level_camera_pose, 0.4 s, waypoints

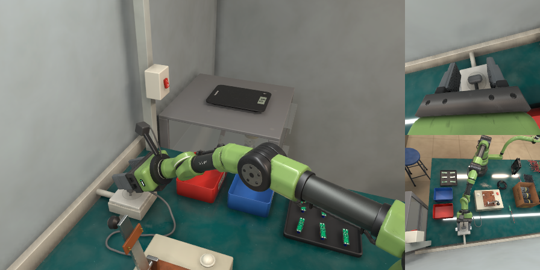R -170 505 622, -81 44 38, 43 0 90, 55. Camera 602, 1 53 85, 100 -2 0
R457626406419544538543500590055

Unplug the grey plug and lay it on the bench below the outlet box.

R458635405417544535538500592055
